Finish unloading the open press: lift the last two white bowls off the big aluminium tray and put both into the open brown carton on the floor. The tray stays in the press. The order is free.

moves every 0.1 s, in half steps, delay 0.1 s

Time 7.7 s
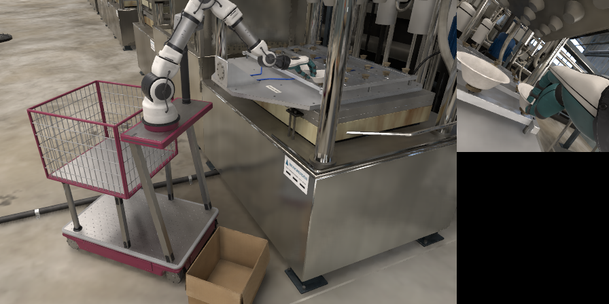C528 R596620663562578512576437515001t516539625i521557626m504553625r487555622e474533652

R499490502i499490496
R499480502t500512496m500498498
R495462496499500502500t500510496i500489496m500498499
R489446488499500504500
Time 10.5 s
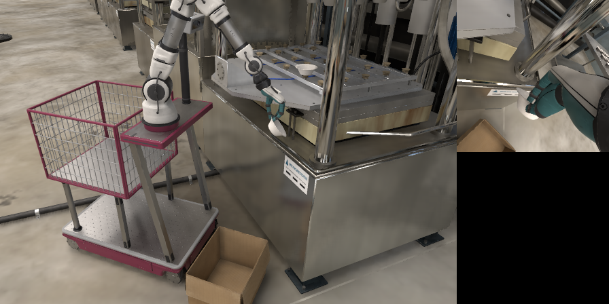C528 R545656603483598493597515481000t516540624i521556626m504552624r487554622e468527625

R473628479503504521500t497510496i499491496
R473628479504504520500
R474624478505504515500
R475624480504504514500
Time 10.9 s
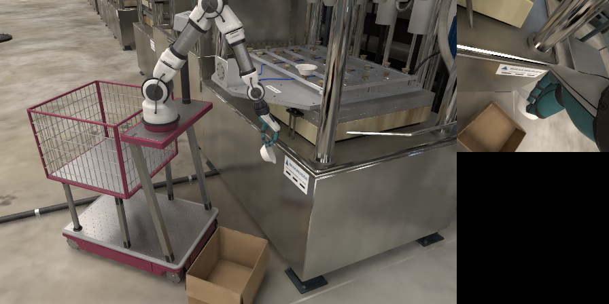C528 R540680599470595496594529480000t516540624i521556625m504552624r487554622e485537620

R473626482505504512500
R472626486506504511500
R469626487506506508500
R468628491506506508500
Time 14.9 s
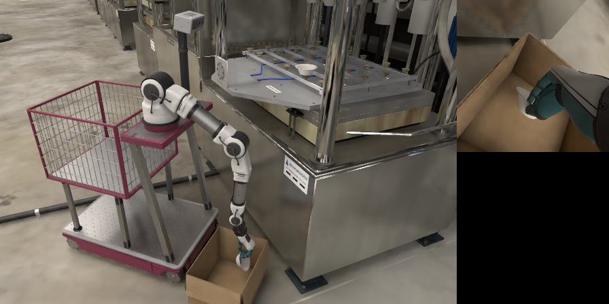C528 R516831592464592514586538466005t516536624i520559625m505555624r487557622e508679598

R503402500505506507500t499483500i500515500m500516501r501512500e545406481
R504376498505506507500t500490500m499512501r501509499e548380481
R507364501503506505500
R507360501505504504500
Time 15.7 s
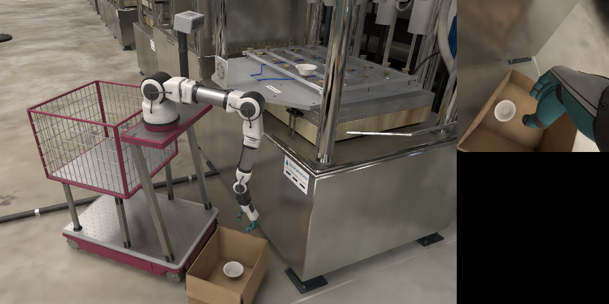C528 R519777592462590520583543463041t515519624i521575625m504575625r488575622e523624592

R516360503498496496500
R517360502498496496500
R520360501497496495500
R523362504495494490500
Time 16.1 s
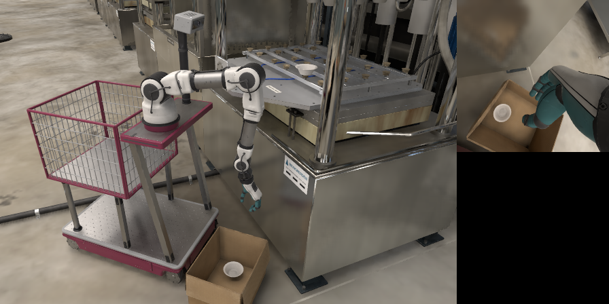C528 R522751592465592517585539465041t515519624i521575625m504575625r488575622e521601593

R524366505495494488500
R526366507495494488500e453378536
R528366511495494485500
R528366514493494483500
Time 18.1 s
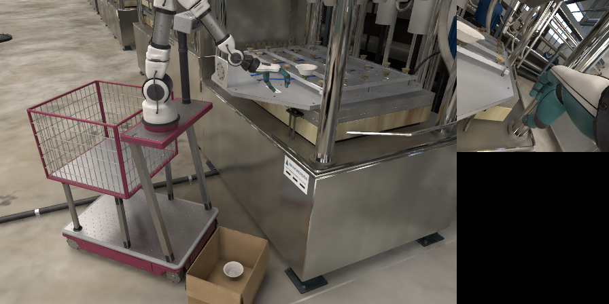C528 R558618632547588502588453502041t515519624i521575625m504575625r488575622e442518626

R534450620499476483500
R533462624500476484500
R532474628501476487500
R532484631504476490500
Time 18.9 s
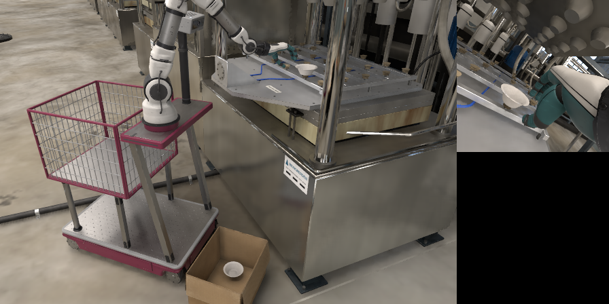C528 R573608684558579520574438527041t515519624i521575625m504575625r488575622e457522636

R505494534
R501496511
hold
hold
R497498500
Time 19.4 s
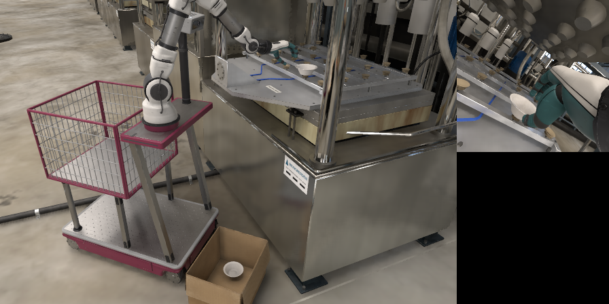C528 R574607689558578522573437528041t515519624i521575625m504575625r488575622e458523637

R499502502t500506500i500496500m500495500r500495500
R512516505e522510514
R527534508i500496500m500495500r500495500
R536548510t500504500i500496500m500495500r500495500
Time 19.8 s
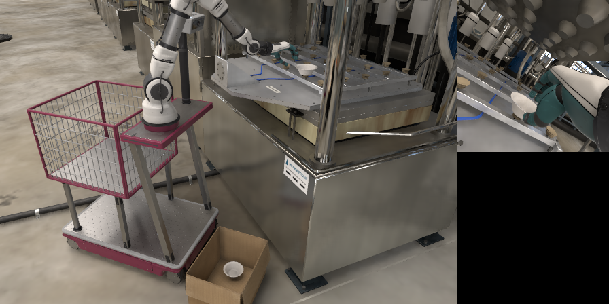C528 R577612690558578523573437528032t515524624i521571625m504570625r488571622e463525639

R537552509t500503500i500496500m500495500r500495500
R527540508t500503500i501496500m500495500r500495500
R514522505t500503500i501496500m500495500r500495500
R506506502t500504500i500496500m500495500r500495500
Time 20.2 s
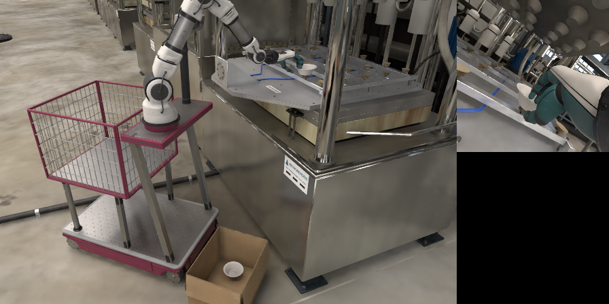C528 R583621691558578522573437528023t515527624i521567625m504564625r488565622e472530642

Ri500496500m500495500r500495500
Rt500504500i500496500m500495500r500495500
R496498502t500504500i500495500m500495500r500495500
Ri500495500m500495500r500495500
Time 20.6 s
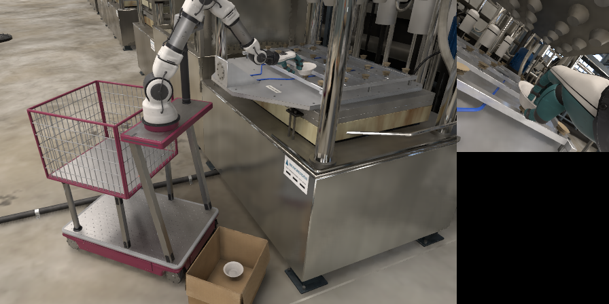C528 R583621691558578523573437528014t515531624i521563625m504559625r488559622e473530642

R496496502t499504500i500495500m500495500r500495500
R496494502t499504500i500495500m500494500r500495500
R496494505t500504500i500495500r500495500
R497496503t500501500i500499500m500499500r500495500
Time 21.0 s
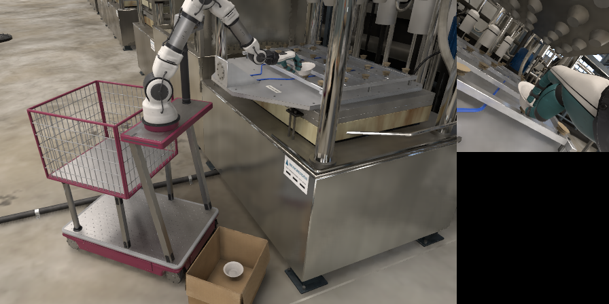C528 R583621692558578523573437528005t515535625i521557626m504552626r488553622e473530642

R497496500t501506498i500497499m500499499r500497500
Rt501511496i499495497m500498498
R497492500t501514495i499493497m500497498r500498499
R497486500t500511496i499493497
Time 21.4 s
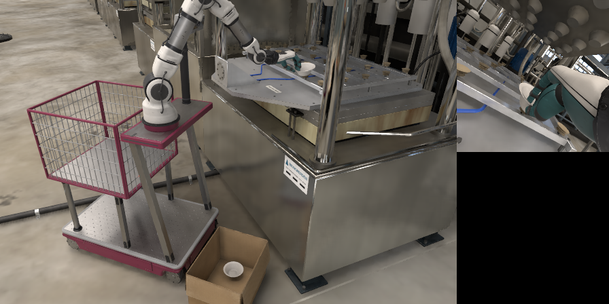C528 R583620692559578522573437528001t516538623i521557625m504551625r488551622e472530642

R497470497t500510497i500492498m501497499r500497499
R494450492i500491497
R483440480498502506500
R469444462494504513500r501497499
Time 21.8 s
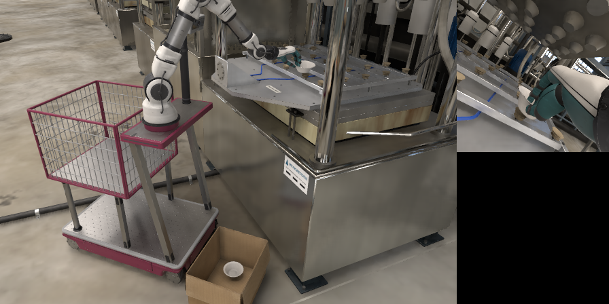C528 R582613690558578522573438528000t516538623i521556625m504551625r487550622e468528640

R463454452493506518500
R467468453494506516500
R476482466496504510500
R488490487499502504500
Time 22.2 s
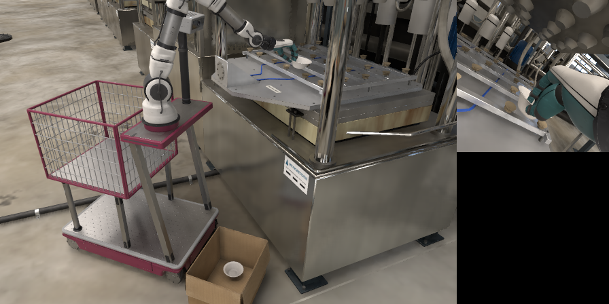C528 R575605680550585517581448527000t516538624i521556625m505550625r488550622e454521635

R496496499
hold
hold
R493496475499506502500
R486496446497510503500
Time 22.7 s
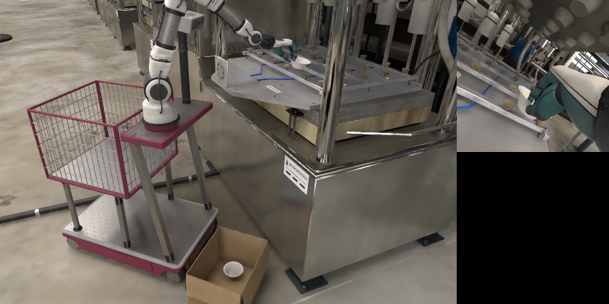C528 R574605679549586516581448527000t516538624i521556625m505550625r488550622e452521634

R478498412496514502500
R475500385495520503500
R467502376496524505500
R463504375498526506500
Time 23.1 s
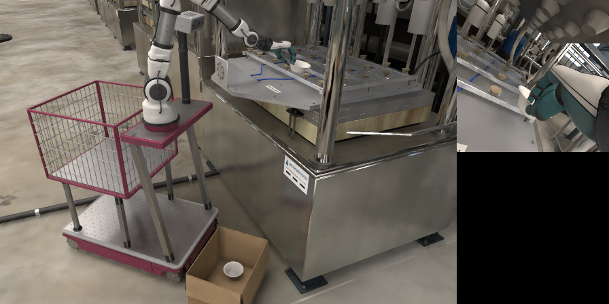C528 R571605662549587509585450519000t516538624i521556625m505550625r488550622e447519631

R462510376498526509500
R462518376498524509500t499510497i500493497r500497498
R463530378498526511500
R464540386499526513500
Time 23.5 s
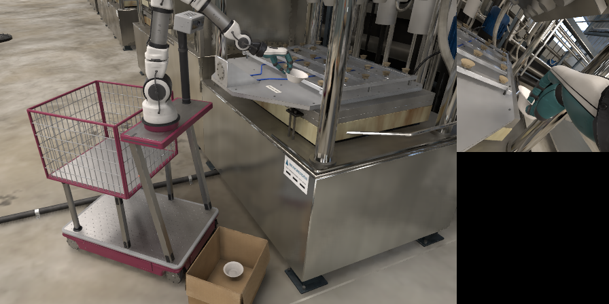C528 R562608634545589499589455504000t516538624i521555625m505550625r488550622e438517627

R464556392501526517500
R462570395501526520500
R462580406500524521500
R461588413502522523500
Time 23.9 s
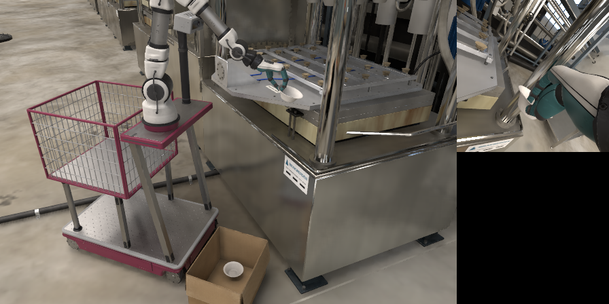C528 R554620610533594493593466486000t516538624i521556625m505550625r487549622e440518625

R459594422502520525500
R457598428502520525500
R459602438502518525500
R460610439503516527500
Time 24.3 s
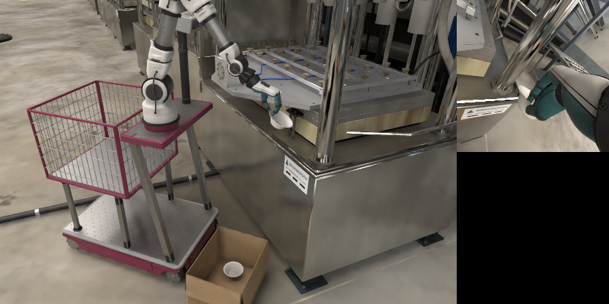C528 R543644591512599491594485469000t516538624i521556625m505550625r487549622e457522620

R462616446503514527500
R463620452505514525500
R460622457505512525500
R456616462505512525500
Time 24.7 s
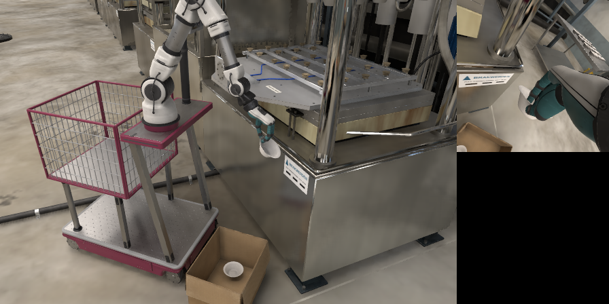C528 R535670579492600495591505459000t516538624i521556625m505550625r487549622e478533611

R458616466504510522500
R460620470506510521500t498510497m500499500r501496498
R461620474507510519500
R462620477508510518500
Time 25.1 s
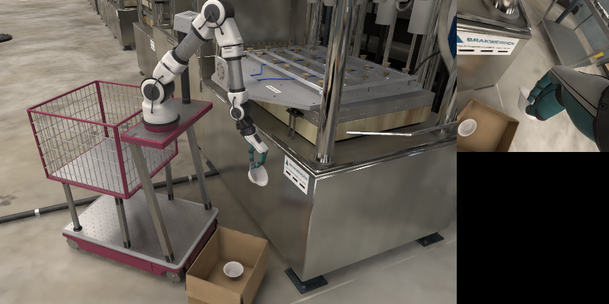C528 R525696572475597501585522453000t515538624i521556625m505551625r487549622e496551600

R459620477508508515500
R459620477507508514500
R459626480508508512500e550618443
R461624484508508509500
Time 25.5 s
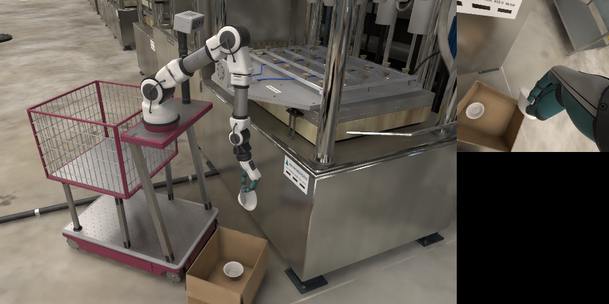C528 R516723567464593509579535449000t515538624i521556625m505551625r488549622e509574587

R464622487508508507500
R464626490506510505500
R464626490507510504500
R468622491506508502500
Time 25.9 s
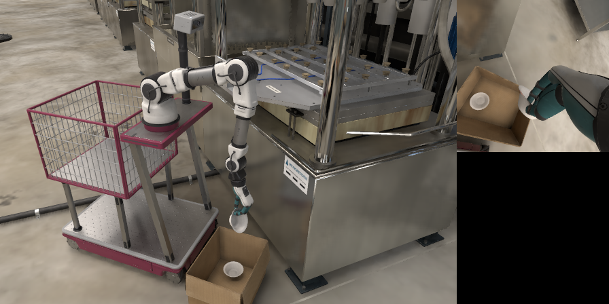C528 R508751565460590517573542447000t515538624i521556625m505551625r488549622e513601575

R471624491506508500500
R474626493504508498500
R481628494503508497500
R489630498504508495500
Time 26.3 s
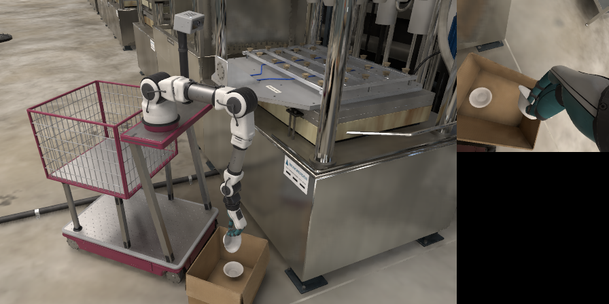C528 R502778563460589523570546444000t515538624i521556625m505551625r488549621e510628566

R489632501502506494500
R490628502500506494500
R493630502498504493500
R496628499498504490500
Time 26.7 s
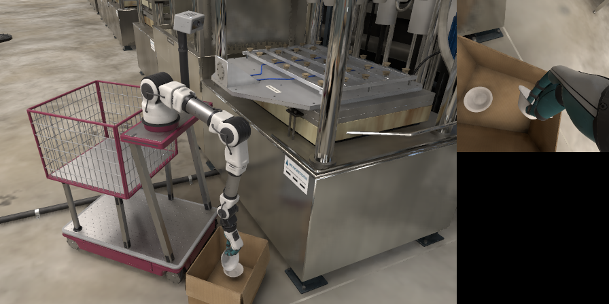C528 R500803563464589527568545442000t515538624i521556625m505551625r488549621e504650564

R497606500497502492500
R499580502495502493500
R500558503495500493500
R499540502497500495500
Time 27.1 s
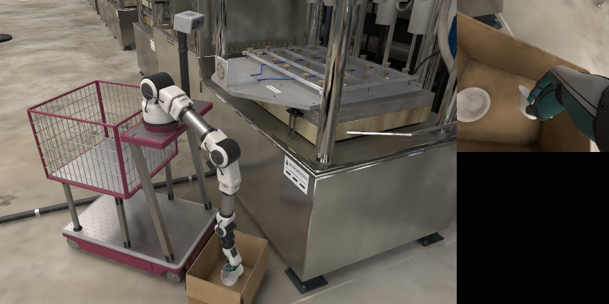C528 R500829563469591526569541440000t515538624i521556625m505551625r488549621e493677568

R500520500
hold
hold
R500496500498500499500
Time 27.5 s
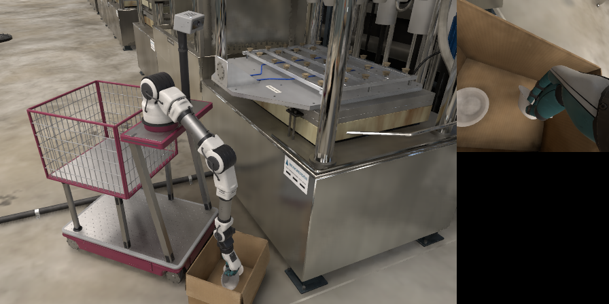C528 R500834563470592525570539440000t515538624i521556625m505551625r488549621e492680569

hold
hold
R499494502t498507497i499495498r501497499
R500492500t499502499i500498499m500500499r500499500
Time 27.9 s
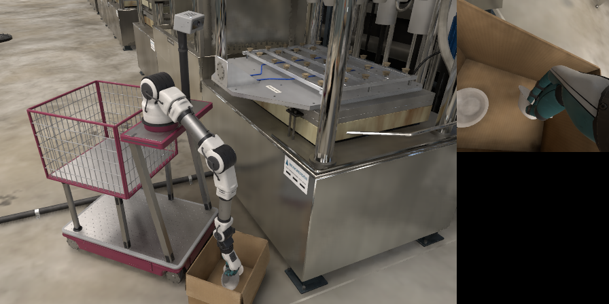C528 R500833563471592525570538440000t515538624i521556625m505551625r488549621e492680569

R500490500t500499500i500501500m500501500r500501500
R499486502t500497500i501503500m500504500r500504500
R499470502t500495500i500505500m500505500r500505500
R499450502t500482500i500518500m500516500r500522500
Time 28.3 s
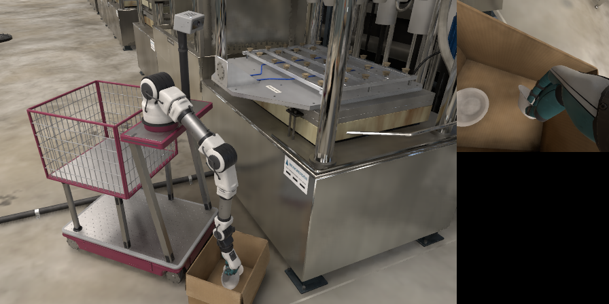C528 R500831563471592525570538440005t515535624i521558625m505553625r488552622e492678569

R497426500498500499500t500473500i500526500m500527500r500530500
R497410500t500466500i500535500m500533501r500535500
R499404502t500476500i500523500r500524500
R499404502500500500500m500518500r500516499
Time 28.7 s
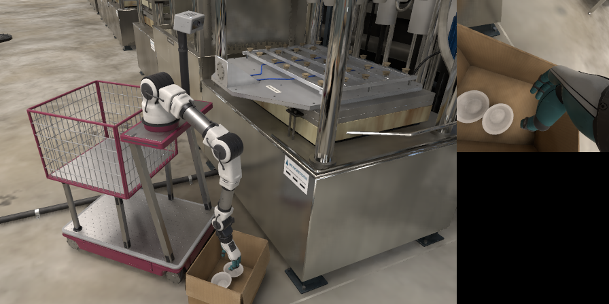C528 R499815563472593524570537439065t515505625i522589626m504583626r488585622e498665565

R499402502498500499500
R499400502
R499400502500500500500
R499402502500500500500
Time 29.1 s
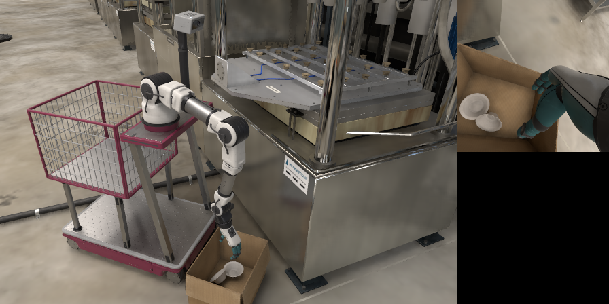C528 R499792563473594523571535439083t515497624i521595625m504596626r487596621e504640561

R499400502498500499500
R499404502
R500424503
R502442501501500498500
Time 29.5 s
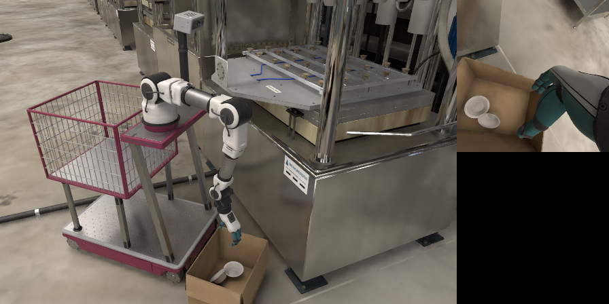C528 R499775563474594522571534438083t515497624i521595625m504596626r487596621e506625560

R502468501
hold
hold
R499498502
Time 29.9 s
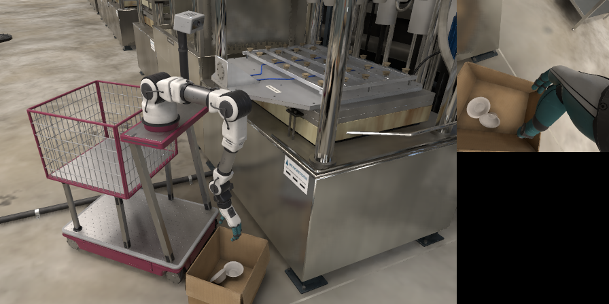C528 R499769564474594522571534439083t515497624i521595625m504596626r487596621e505618559

hold
hold
hold
hold
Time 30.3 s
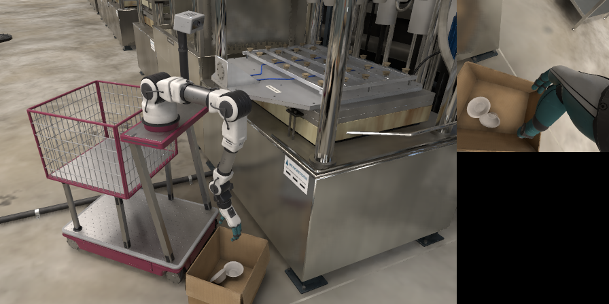C528 R499770564474594523571534439083t515497624i521595625m504596626r487596621e505618559

hold
hold
hold
hold
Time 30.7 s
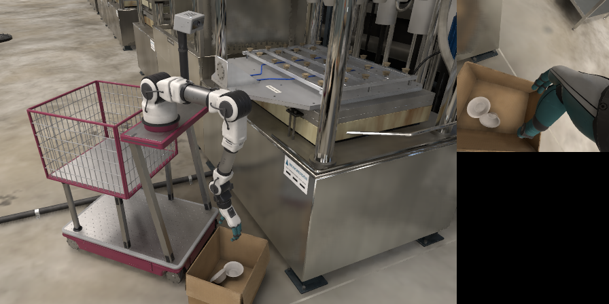C528 R499770564474594523571534439083t515497624i521595625m504596626r487596621e505618559

done
